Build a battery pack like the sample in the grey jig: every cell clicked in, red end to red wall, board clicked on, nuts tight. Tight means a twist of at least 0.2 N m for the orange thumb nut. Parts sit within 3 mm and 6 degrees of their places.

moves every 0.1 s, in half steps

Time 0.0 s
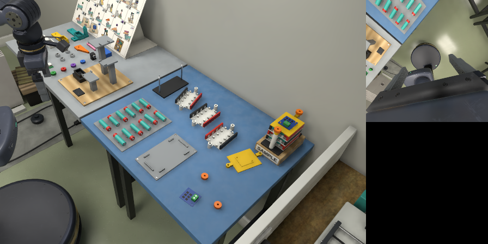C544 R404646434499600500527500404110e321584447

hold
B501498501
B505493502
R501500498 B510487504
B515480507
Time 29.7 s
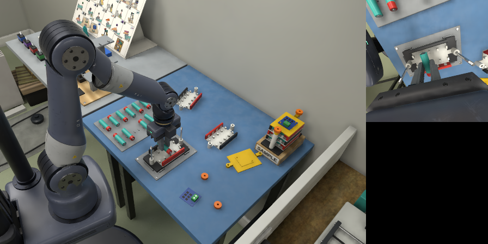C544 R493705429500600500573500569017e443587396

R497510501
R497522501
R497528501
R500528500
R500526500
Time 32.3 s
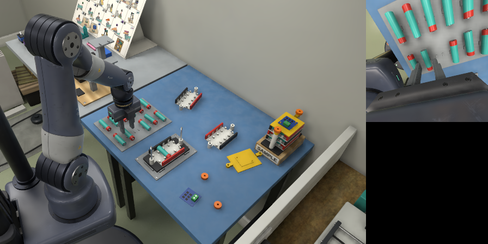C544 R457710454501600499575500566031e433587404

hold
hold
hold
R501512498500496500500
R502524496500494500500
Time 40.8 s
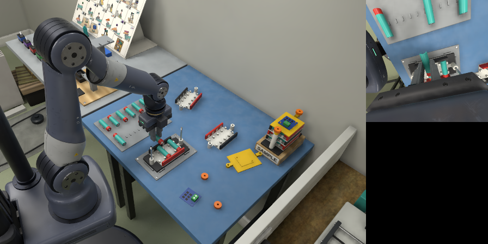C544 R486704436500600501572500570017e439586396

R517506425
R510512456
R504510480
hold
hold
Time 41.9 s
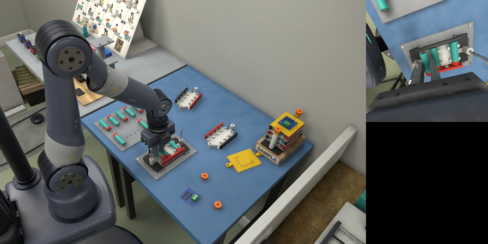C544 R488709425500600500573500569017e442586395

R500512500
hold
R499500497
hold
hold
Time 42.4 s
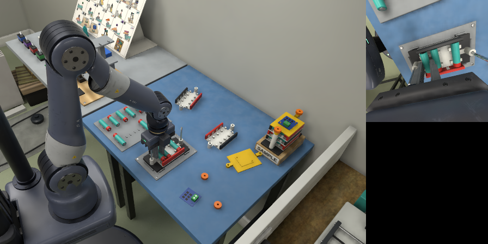C544 R488711425500600500573500569017e443587395

hold
R500498500500500500514
R500498500500500500505
hold
hold
R500492500
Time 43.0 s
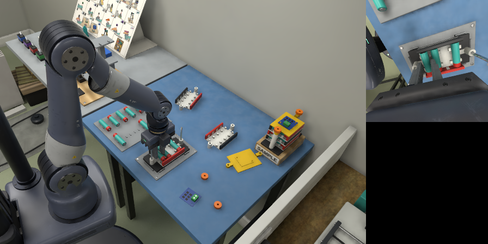C544 R488711425500600500573500569022e443587395

R498474499
R484462517
R458460547
R437474575500500500509
R428494591
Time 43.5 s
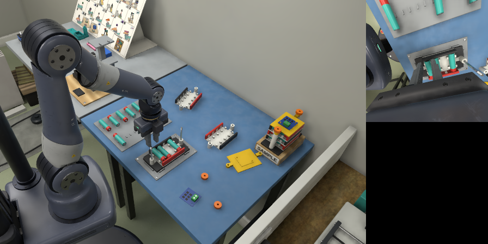C544 R480703435501600500573500569027e435585394

R429510596
R428516598501502503500
R425516599
R424516600
R426516597502502501500
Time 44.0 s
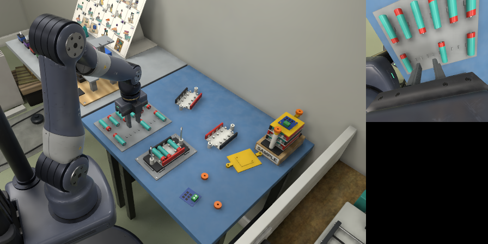C544 R461706461500600499573500568031e435588407

R429516594
R440514579
R459510554
R476504531
R491502511
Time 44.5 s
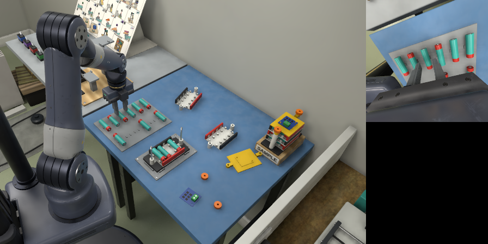C544 R447709479501600499574500567031e433592419

hold
hold
hold
hold
R501512498
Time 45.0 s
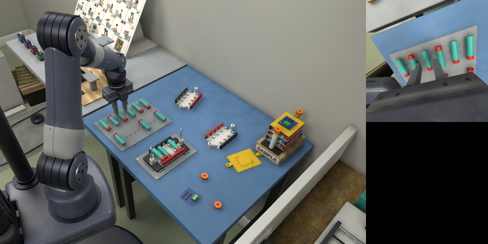C544 R447710479500600500574500567031e433592420

R503524497500498500500
R503530497
R502528496500498500469
R501516498
R501504498
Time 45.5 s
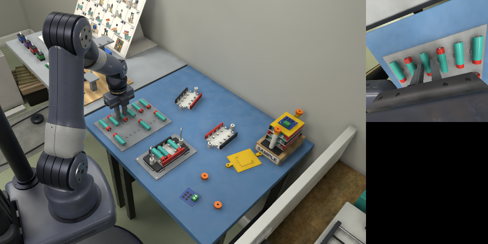C544 R448716479500600499573500568018e434594424

hold
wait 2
R502496496
R508488491
R521480481
R544476458
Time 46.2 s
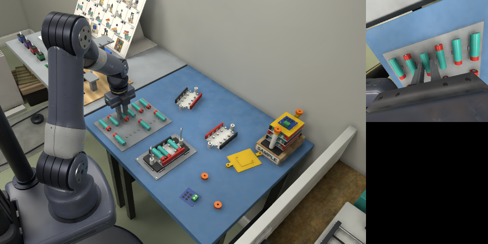C544 R450714477500600500573500568017e434593421

R567474435
R581476423
R586480421
R587482420
R589480418
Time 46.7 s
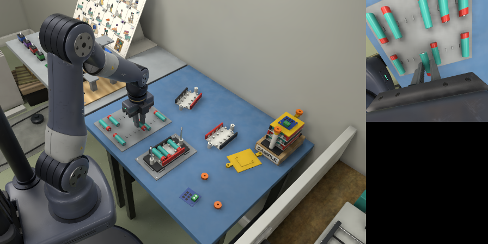C544 R470708458499600500573500568017e439589408

R587480418
R587482418
R584484421
R579488427
R557500448
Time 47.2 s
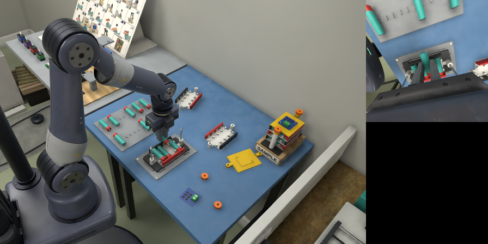C544 R493704438499600500573500568017e444588399

R536510467
R514508487
R504502495
hold
hold
hold
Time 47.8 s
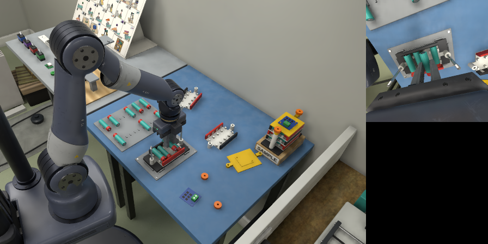C544 R497706433500600500573500568017e447588399

R500510500
R500522500
R500524500
R500520500
R499512497
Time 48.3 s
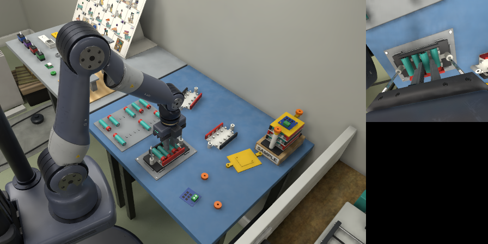C544 R497710434500600500573500568017e450589401

hold
hold
hold
R500500500500498500514
R500500500500498500505
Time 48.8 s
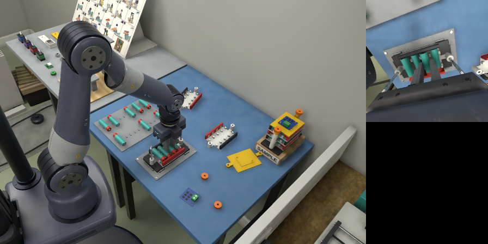C544 R497711434500600500572500569021e450590401

hold
hold
R499498497500500500518
R497488497
R492478492
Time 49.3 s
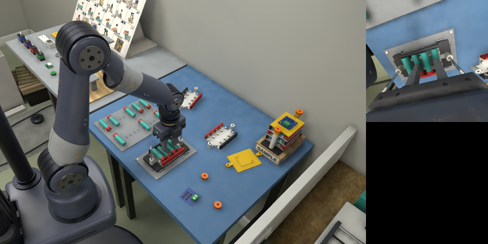C544 R497709433500600500572500569040e449589401

R482482481
R473496471
R479510478
R492520492
R498522499
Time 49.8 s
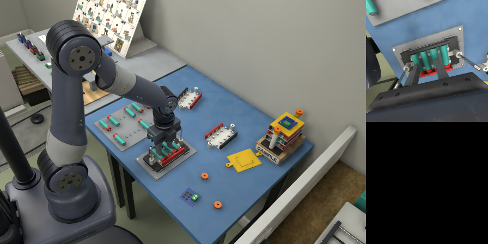C544 R493710429500600500572500569040e446588398

R498524499
R499520497
hold
hold
R498500499
R498478499
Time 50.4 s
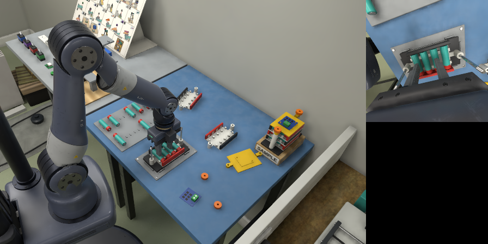C544 R493710429500600499572501569040e446588398

R501436498
R503400499500502500500
R511388505500510500500
R528396512500522500540
R556428526500544500540
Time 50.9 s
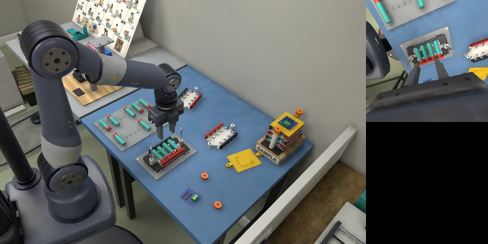C544 R496687431500600500578500563043e435585390

R579464538500564500540
R592494544499574502540
R595508543502574501540
R592514544502574501532
R592514544500574500500
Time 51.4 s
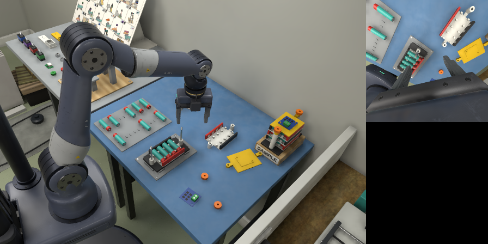C544 R519684442499600500600501503088e453591401

R594516545500574500500
R592518544501574498500
R589532542501572498500
R582552537501566498500
R560578528501548498500
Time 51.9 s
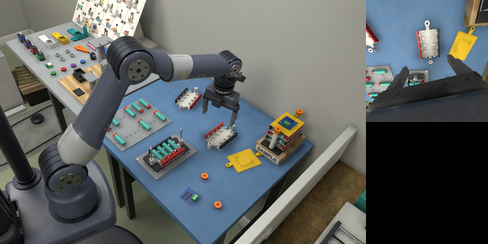C544 R543692454499600500580501440102e475606413

R534590517501528498500
R513574506501512498500
R502548501
R499522497
hold
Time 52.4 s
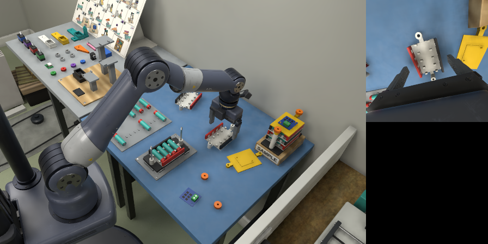C544 R548709456499600500572500430102e482614417

hold
R498498499
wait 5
R497498497
hold
hold
hold
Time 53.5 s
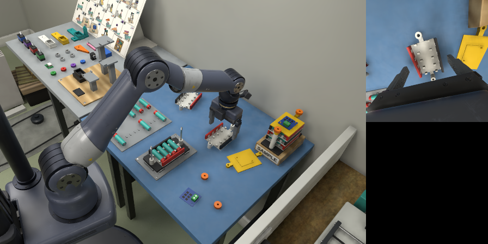C544 R548709456500600500572500430102e482614417

R496516498
R496532498
R497540497
R499538497
R499522497
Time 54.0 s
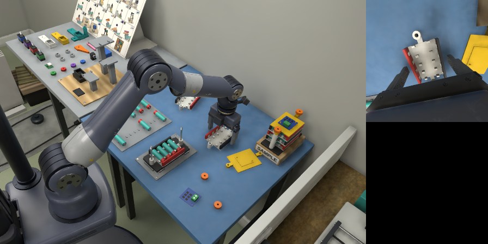C544 R548717456500600500572500430102e484616418

hold
hold
R499498497500500500460
R498500499500500500460
R498500499500500500460
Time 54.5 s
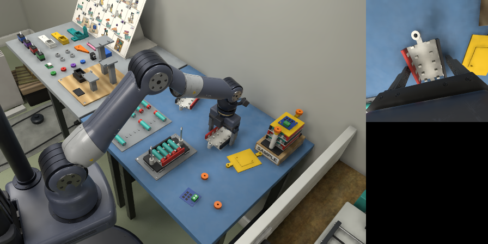C544 R548718455500600500572500430090e484617418

R498498499500500500460
R499498497500500500460
R499498497500500500490
R499498497500500500490
R499498497500500500490
hold
hold
R498498499
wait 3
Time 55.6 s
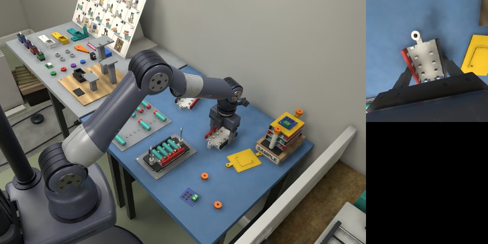C544 R548718455500600499572500430079e484617419

R499478497
R497452497
R493416495
R485392494
R457394479
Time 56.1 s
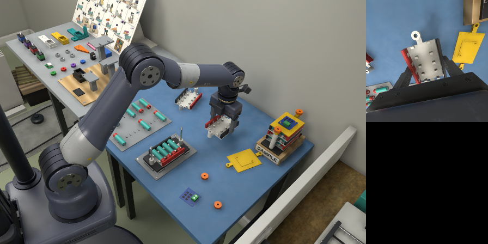C544 R545699454500600500572500430079e479610415

R424414465500502500500
R399446452500504500500
R384470446
R380486444499502502500
R378488444499502502500
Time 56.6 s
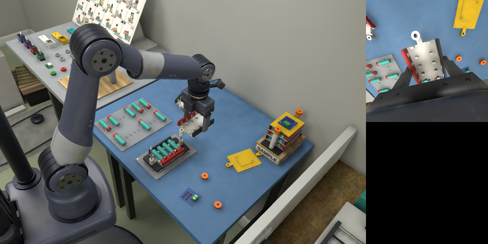C544 R517688442500600500570500429079e455592403

R381490443500504500500
R388494446
R419504461
R451512477
R478512491
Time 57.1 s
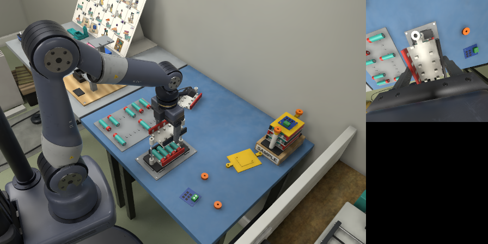C544 R495689431501600500569499428079e436585391

R493504497
hold
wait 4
R503500499
hold
hold
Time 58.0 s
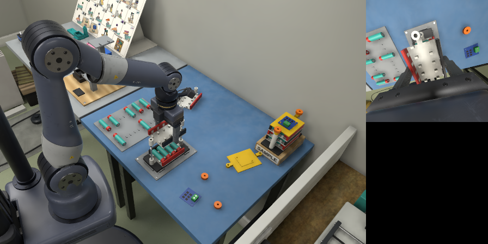C544 R495689431500600500569500428079e436585391

hold
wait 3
R499508497
R499516497
R499518497
R500518500502502501500
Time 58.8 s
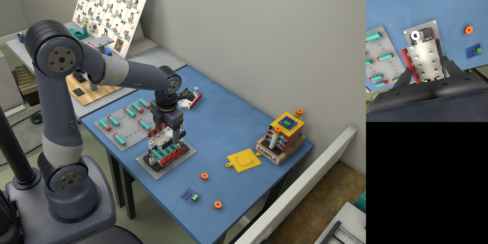C544 R495693431500600500569500428079e437585392

R500518500
R501516498500500500500
R499510497
hold
hold
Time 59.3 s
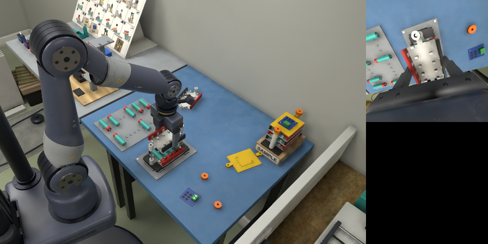C544 R495696431500600500569500427079e439586393

hold
R500516500
R500534500
R501548498
R501554498
